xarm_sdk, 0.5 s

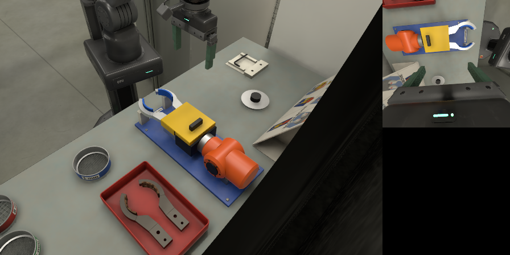R 523 54 290, -1 0 -100, -97 -25 1, 107. Base. Camera 1059 -277 723, -55 34 -76, 51 86 2
arm.set_servo_cartesian([523.3, 53.5, 290.2, 179.3, -0.1, -75.3])
arm.set_gripper_position(831)
base.move(0.0, 0.0, 0.0)

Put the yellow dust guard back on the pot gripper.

arm.set_servo_cartesian([517.7, 55.9, 299.5, 179.2, 0.0, -75.3])
